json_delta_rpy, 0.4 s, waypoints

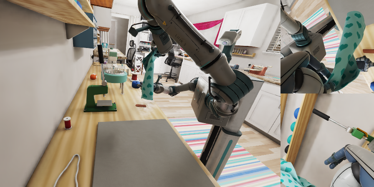R 471 124 198, -20 94 27, 98 20 3, 65, tips 15 7 122, 24 88 123, 6 87 123, -8 31 78, -18 33 70. L 445 256 402, 32 -90 -30, 76 6 64, 0, tips 18 -43 123, 24 -60 122, 6 -54 124, -8 -29 64, -17 -31 56. Camera 402 848 431, 13 -92 -37, -98 -19 11

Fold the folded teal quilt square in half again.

{"right": {"position": {"x": 1.1, "y": -2.8, "z": -0.6}, "rotation": {"roll": -1.6, "pitch": -0.9, "yaw": -1.8}, "grip": 0.66, "thumb": {"thumb_x": 0.0, "thumb_y": 1.4, "thumb_z": 0.0}, "index": {"index_x": 0.0, "index_y": -2.0, "index_z": 0.0}, "middle": {"middle_x": 0.0, "middle_y": -2.0, "middle_z": 0.0}, "ring": {"ring_x": -0.1, "ring_y": -0.1, "ring_z": -0.2}, "little": {"little_x": 0.7, "little_y": 0.3, "little_z": 0.4}}, "left": {"position": {"x": 4.1, "y": -1.5, "z": -1.6}, "rotation": {"roll": -1.3, "pitch": 1.8, "yaw": 8.6}, "thumb": {"thumb_x": -0.8, "thumb_y": -20.3, "thumb_z": -9.7}, "index": {"index_x": -1.1, "index_y": 6.8, "index_z": -1.8}, "middle": {"middle_x": -0.8, "middle_y": 13.6, "middle_z": -6.9}, "ring": {"ring_x": -0.3, "ring_y": 0.2, "ring_z": -0.9}, "little": {"little_x": 0.7, "little_y": 0.2, "little_z": 1.2}}}
